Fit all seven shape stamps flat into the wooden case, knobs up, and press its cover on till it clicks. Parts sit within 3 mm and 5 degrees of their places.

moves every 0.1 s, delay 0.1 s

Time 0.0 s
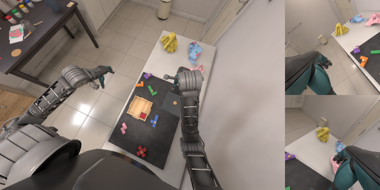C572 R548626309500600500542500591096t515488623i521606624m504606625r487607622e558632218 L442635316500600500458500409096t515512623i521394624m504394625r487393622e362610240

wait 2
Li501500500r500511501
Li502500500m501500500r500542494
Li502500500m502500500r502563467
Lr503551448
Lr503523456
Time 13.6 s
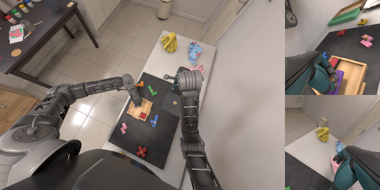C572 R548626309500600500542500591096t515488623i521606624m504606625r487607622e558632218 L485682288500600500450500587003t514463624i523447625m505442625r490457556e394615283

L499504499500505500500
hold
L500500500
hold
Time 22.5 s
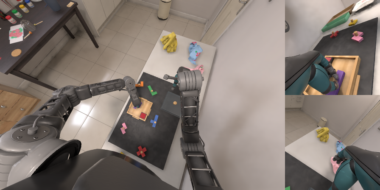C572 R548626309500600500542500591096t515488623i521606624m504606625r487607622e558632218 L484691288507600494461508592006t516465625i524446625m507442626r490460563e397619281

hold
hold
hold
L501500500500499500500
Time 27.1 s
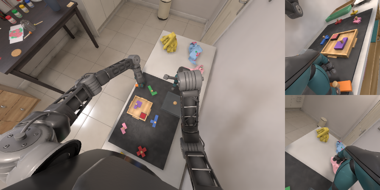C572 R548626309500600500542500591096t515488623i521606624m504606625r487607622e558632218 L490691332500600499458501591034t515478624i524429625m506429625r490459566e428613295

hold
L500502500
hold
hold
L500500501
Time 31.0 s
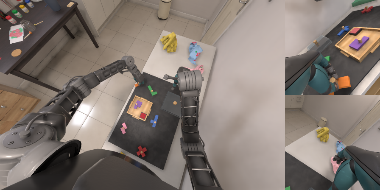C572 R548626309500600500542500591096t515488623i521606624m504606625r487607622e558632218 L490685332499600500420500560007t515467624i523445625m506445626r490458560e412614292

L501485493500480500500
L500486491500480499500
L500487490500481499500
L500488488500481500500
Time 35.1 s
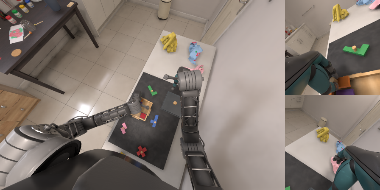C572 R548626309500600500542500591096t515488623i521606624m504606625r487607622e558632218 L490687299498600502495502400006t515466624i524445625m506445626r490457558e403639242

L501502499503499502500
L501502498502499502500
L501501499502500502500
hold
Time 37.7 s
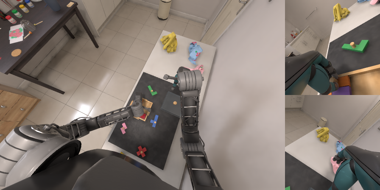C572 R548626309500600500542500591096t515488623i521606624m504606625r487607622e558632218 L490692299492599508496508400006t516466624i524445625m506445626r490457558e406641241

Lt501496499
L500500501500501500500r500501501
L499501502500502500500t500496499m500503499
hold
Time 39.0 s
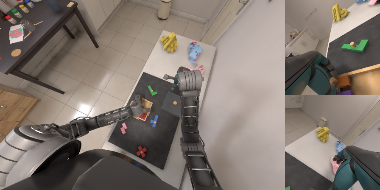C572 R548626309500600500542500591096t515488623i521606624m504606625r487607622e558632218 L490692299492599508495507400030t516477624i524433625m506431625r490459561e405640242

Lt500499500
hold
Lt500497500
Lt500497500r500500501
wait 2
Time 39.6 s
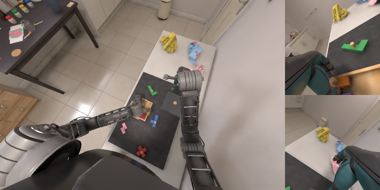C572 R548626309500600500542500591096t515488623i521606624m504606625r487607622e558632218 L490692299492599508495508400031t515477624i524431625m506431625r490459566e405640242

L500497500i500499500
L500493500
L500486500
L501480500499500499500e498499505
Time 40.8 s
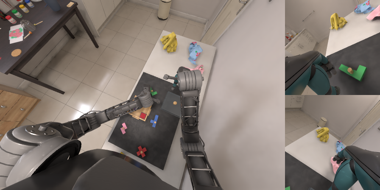C572 R548626309500600500542500591096t515488623i521606624m504606625r487607622e558632218 L508680311497600506493505400031t515476624i524430625m506431625r490459566e420642250

L528514517500501498500e519492525
L519523513500500498500e513494517
L509527506499500498500
L504525501499501498500
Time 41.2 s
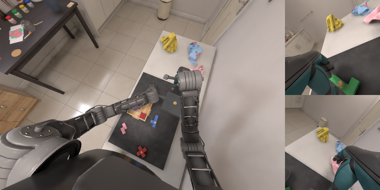C572 R548626310500600500542500591096t515488623i521606624m504606625r487607622e558632218 L518687318499600505492505400031t515476624i524430625m506431625r490459566e430639258

L500518500
L499511501
hold
hold
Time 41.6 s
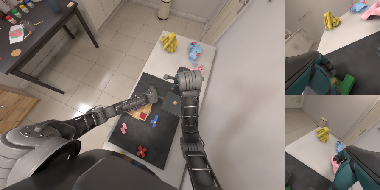C572 R548626309500600500542500591096t515488623i521606624m504606625r487607622e558632218 L519693318500600505491505400031t515476624i524430625m506431625r490459566e431640258

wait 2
Lt500495500i500505500m500505500
hold
Lt500495500i499505500m500505500
Lt500496500i499505500m500505500
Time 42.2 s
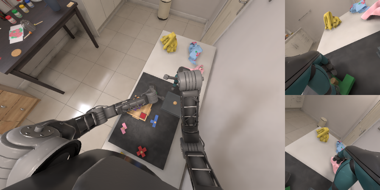C572 R548626309500600500542500591096t515488623i521606624m504606625r487607622e558632218 L519693318500600505491505400024t515473624i524434625m506434625r490459566e431640258

Lt500496500i500505500m500505500
Lt500496500i500505500m500505500
Lt500496500i500505500m500505500
Lt500496500i500505500m500505500
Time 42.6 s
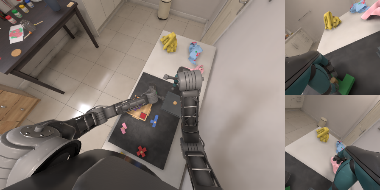C572 R548626309500600500542500591096t515488623i521606624m504606625r487607622e558632218 L519693318500600505491505400013t515468624i524440625m506440625r490459566e431640258

Lt499500500i500506500m500506500
Lt500497499i500502499m500501499
Lt500492497i499502498m500502498r500500498
Lt501490497i499501499r500500497
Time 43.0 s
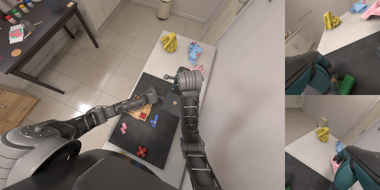C572 R548626309500600500542500591096t515488623i521606624m504606625r487607622e558632218 L519693318500600505491505400008t515468625i524444626m506444626r490459566e431640258

Li499503499m500503499
Lr500500497
Lt500494499r500500497
Li499504499m500504498
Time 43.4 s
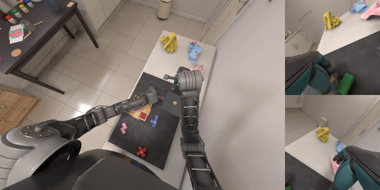C572 R548626309500600500542500591096t515488623i521606624m504606625r487607622e558632218 L519693318500600505491505400006t516464624i524443625m506443626r490459563e431640258

Lr500499497
hold
hold
L500498500r500499498
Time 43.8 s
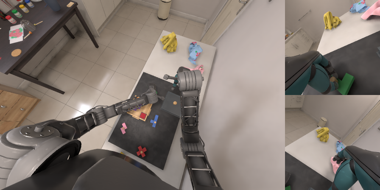C572 R548626309500600500542500591096t515488623i521606624m504606625r487607622e558632218 L519693318500600505491505400007t515465624i523443626m506444625r490458559e431640258

L500494500
L499488499500502500500
L497483497500506500500
L492478493500510500500
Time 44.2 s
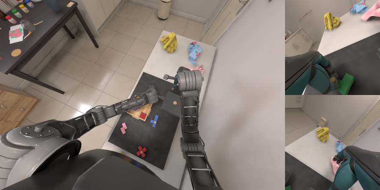C572 R548626309500600500542500591096t515488623i521606624m504606625r487607622e558632218 L519691318500600505491505401007t515465624i523443626m506444625r490458557e430640258

L486476489500512500500
L480477483500513500500
L476482479500513500500e459494501
L473486475500514500500
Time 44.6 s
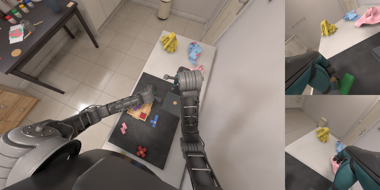C572 R548626310500600500542500591096t515488623i521606624m504606625r487607622e558632218 L514681313501600505475505403007t515465624i523443626m506444625r490458557e419639258

L471490474500514500500
L470493472500514500500
L470496472499513500500
L470498474499513500500
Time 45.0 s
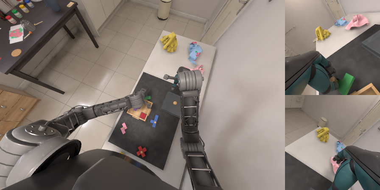C572 R548626309500600500542500591096t515488623i521606624m504606625r487607622e558632218 L502677303502600505457506410007t515465624i523443626m506444625r490458557e401635257

L469499475500514500500
L469500475500514500500
L468501474500514500500e458468501
L469503474499513500500e461465502
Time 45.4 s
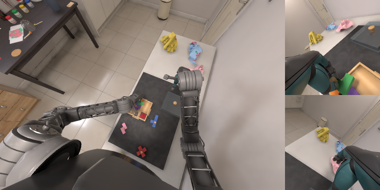C572 R548626309500600500542500591096t515488623i521606624m504606625r487607622e558632218 L490676292503600505440506420007t515465624i523443626m506444625r490458557e383626255

L470506474499513500500e465464502
L473510476500513500500
L477514480500513500500
L487517488500511500500
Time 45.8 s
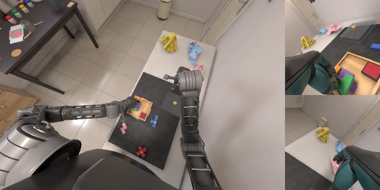C572 R548626309500600500542500591096t515488623i521606624m504606625r487607622e558632218 L477678282504600504426506432007t515465624i523443626m506444625r490458557e368612256

L495519496500508500500
L500516499499505500500
L500510500
hold
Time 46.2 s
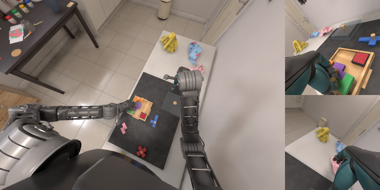C572 R548626309500600500542500591096t515488623i521606624m504606625r487607622e558632218 L474685279504600503419505442007t515465624i523443626m506444625r490458557e366608256

hold
L500500500t501493498m500503499
hold
hold
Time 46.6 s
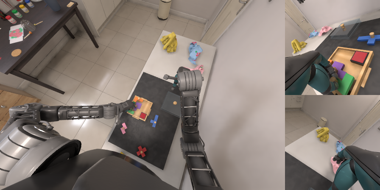C572 R548626309500600500542500591096t515488623i521606624m504606625r487607622e558632218 L474686279504600503418505442007t515465624i523443626m506444625r490458557e366609256

hold
L500501500
L501502501
hold
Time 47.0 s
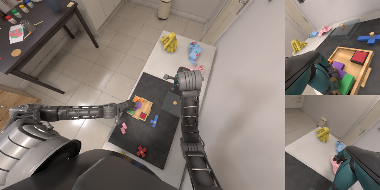C572 R548626309500600500542500591096t515488623i521606624m504606625r487607622e558632218 L474687279504600503418505442006t516465624i523443626m506444625r490458557e366609256

L501502501
L500502500
L500503500
L500502500
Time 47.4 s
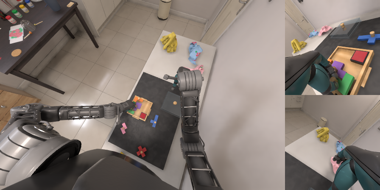C572 R548626309500600500542500591096t515488623i521606624m504606625r487607622e558632218 L474688279504600503418505442006t516465624i523443626m506444625r490458557e366609256

L500503500500501500500
L500503500
hold
L500502500
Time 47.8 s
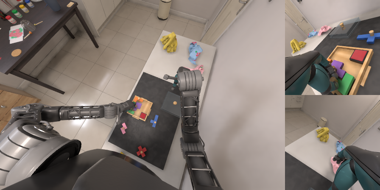C572 R548626309500600500542500591096t515488623i521606624m504606625r487607622e558632218 L474689279504600503418505443006t516465624i523443626m506444625r490458557e367610256

L500502500
L500503500
L500503499
L500503499
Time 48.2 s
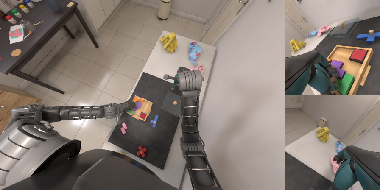C572 R548626309500600500542500591096t515488623i521606624m504606625r487607622e558632218 L474690279504600503418505443006t516465624i523443626m506444625r490458557e367610256

L500503499
L500503500
L500503500
L500502500
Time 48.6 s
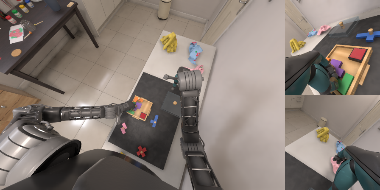C572 R548626309500600500542500591096t515488623i521606624m504606625r487607622e558632218 L474691279504600503418505443006t516465624i523443626m506444625r490458557e367611255

hold
hold
L499500501500501500500
L498500501500502500500
L498500501
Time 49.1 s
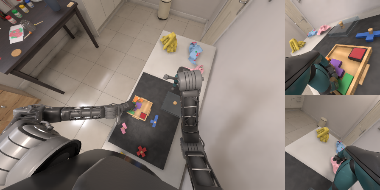C572 R548626309500600500542500591096t515488623i521606624m504606625r487607622e558632218 L474691279504600503418505443006t516465624i523443626m506444625r490458557e367611255

Lt500495498i500503499m500502499
Lt500498500i500501500m500501500
Lt500501500i500499500m500499500
Lt500503500i500497500m500497500
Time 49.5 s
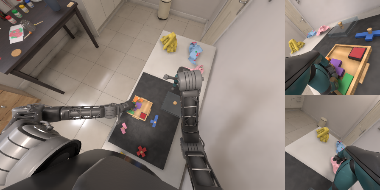C572 R548626309500600500542500591096t515488623i521606624m504606625r487607622e558632218 L474691279504600503417505444007t516465624i524443626m506443626r490458557e367610256

Lt500505500i500495500m500495500
Lt500508500i500491500m500490500r500501504
Lt500504500i500494500m500493500r500502506
Lr500502506
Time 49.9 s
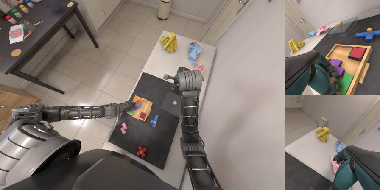C572 R548626309500600500542500591096t515488623i521606624m504606625r487607622e558632218 L474691279504600502417505444018t516471625i524437626m506438626r490458558e367610256

Lr500501505
hold
hold
Lm500501500
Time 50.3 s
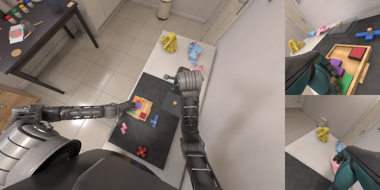C572 R548626309500600500542500591096t515488623i521606624m504606625r487607622e558632218 L474691279504600502417505444023t516472624i524434626m506434626r490460566e367610256

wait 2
L500497500t499502500i500498500m500498500
L500493500500501500500
L499487500500506500500
L501481501500513500500t500501500
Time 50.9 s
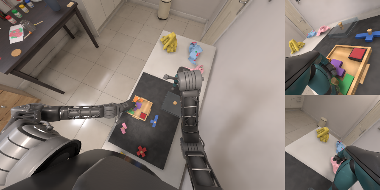C572 R548626309500600500542500591096t515488623i521606624m504606625r487607622e558632218 L473690279504600502416505445026t515474625i524433626m506433626r490460566e366609256

L504478503500516500500
L510478506500517500500
L517486508500517500500
L523495510500517500500
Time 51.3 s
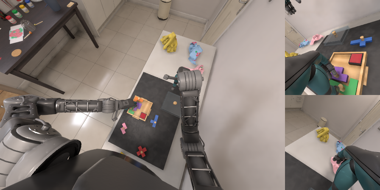C572 R548626309500600500542500591096t515488623i521606624m504606625r487607622e558632218 L476681280504600502406505465027t515474624i524432626m506432626r490460566e366603265

L523507509500516500500
L518516508500516500500
L510521504500516500500
L504521503500516500500
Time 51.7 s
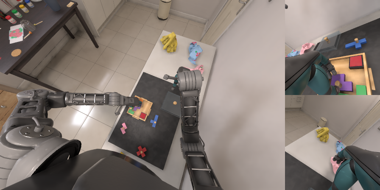C572 R548626309500600500542500591096t515488623i521606624m504606625r487607622e558632218 L484685284505600501401505488027t515474624i524432626m506432626r490460566e373605273

L500517501500510500500
L500511500
hold
L500502499
